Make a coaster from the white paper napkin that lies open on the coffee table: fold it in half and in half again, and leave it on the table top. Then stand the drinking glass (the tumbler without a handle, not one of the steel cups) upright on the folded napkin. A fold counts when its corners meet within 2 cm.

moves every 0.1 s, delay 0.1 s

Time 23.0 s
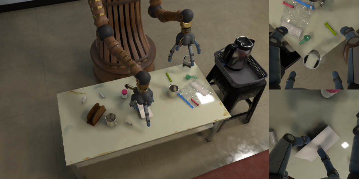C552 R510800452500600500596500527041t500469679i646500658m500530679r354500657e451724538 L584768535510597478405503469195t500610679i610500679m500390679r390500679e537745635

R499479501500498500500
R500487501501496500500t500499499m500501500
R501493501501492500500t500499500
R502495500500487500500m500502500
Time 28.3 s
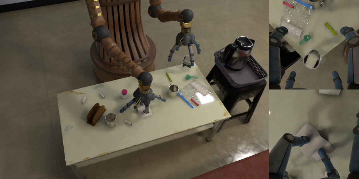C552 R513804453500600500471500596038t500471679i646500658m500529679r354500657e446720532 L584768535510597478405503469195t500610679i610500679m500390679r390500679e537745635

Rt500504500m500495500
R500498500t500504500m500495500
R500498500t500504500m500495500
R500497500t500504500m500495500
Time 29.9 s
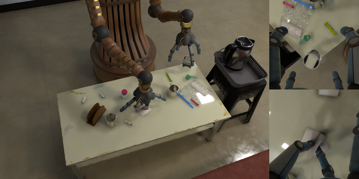C552 R513802453500600500471500596001t500490681i646500658m500511683r354500657e446721532 L584768535510597478405503469195t500610679i610500679m500390679r390500679e537745635

R499488500t500508497m500487495r501500501
R500486500t500514491i496500503m500477489r503500503
R500483500t500520486i492500506m500467481r506500505
R500480501t500522486i492500507m500467481r508500506
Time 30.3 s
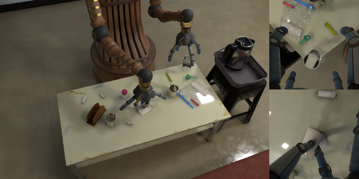C552 R513796453500600500471500596000t500489683i642500661m500507682r357500659e446721532 L584768535510597478405503469195t500610679i610500679m500390679r390500679e537745635

R500483501i492500506r508500506
Ri492500506r508500506
Ri491500506r508500505
Ri497500502r508500505
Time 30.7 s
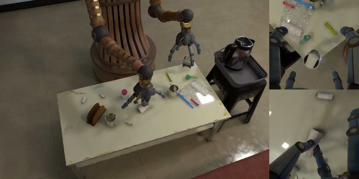C552 R513792453500600500471500596000t500488683i628500672m500506682r367500667e445721532 L584768535510597478405503469195t500610679i610500679m500390679r390500679e537745635

Rr508500505
Ri504500498r507500504
Rr506500504
Rr506500504
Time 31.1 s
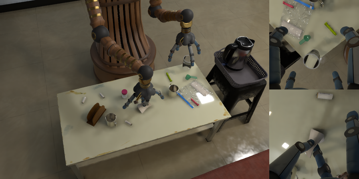C552 R513792453500600500471500596000t500488683i628500672m500506682r375500672e445721532 L584768535510597478405503469195t500610679i610500679m500390679r390500679e537745635

Rr506500503
Ri499500500r507500504
Ri498500501r506500503
Ri497500501
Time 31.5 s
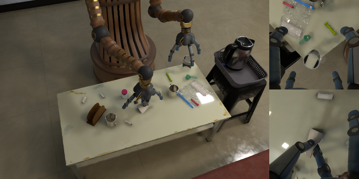C552 R513792453500600500471500596000t500488683i627500672m500506682r382500676e445721532 L584768535510597478405503469195t500610679i610500679m500390679r390500679e537745635

Ri495500503
Ri495500503
Ri494500503
R500498500499500500500i497500501
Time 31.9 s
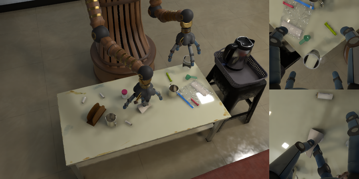C552 R513792453500600500471500596000t500488683i622500675m500506682r384500677e445721532 L584768535510597478405503469195t500610679i610500679m500390679r390500679e537745635

R501496498495500498500
R501495496491500497500i497500501
R501494495488500497500i496500502
R503493494486500496500i496500502
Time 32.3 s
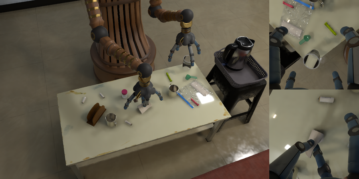C552 R514790451503599489471512595000t500488683i618500676m500506682r384500677e442725537 L584768535510597478405503469195t500610679i610500679m500390679r390500679e537745635

R504492493484501495500i497500501
R504493491482501494500
R504496491482500494500
R504499491483500495500
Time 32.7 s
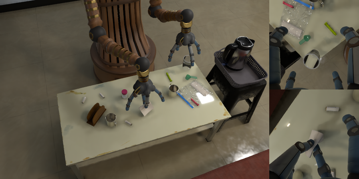C552 R516788446511593465473537589000t500488683i615500677m500506682r384500677e438732547 L584768535510597478405503469195t500610679i610500679m500390679r390500679e537745635

R504500490482501495500
R505501489481501495500
R505502489481500494500
R504502488481500494500
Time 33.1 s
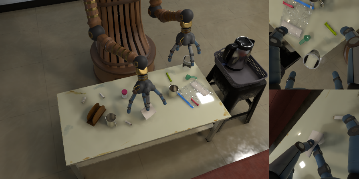C552 R518788440517580442478560577000t500488683i615500677m500506682r384500677e435736556 L584768535510597478405503469195t500610679i610500679m500390679r390500679e537745635

R504502489482501495500
R505502491483501495500
R505502493485500495500
R503503496489500497500
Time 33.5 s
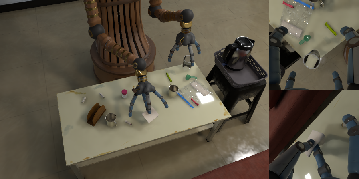C552 R521788435521563425483578560000t500488683i615500677m500506682r384500677e434739563 L584768535510597478405503469195t500610679i610500679m500390679r390500679e537745635

R499507504494500498500
R496512512
R494514517
R494514520
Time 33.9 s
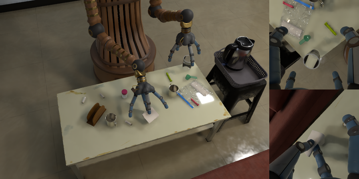C552 R520792439522559422485581556000t500488683i615500677m500506682r384500677e433741569 L584768535510597478405503469195t500610679i610500679m500390679r390500679e537745635

R493513521
R493513523
R493514523
R493514523
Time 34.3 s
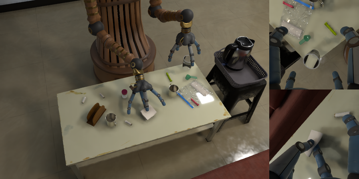C552 R517799449523558422485581556000t500488683i615500677m500506682r384500677e431743579 L584768535510597478405503469195t500610679i610500679m500390679r390500679e537745635

R493512521
R495508517501500501500
R497503508508500503500
R499499500514500504500t500524486i501500500
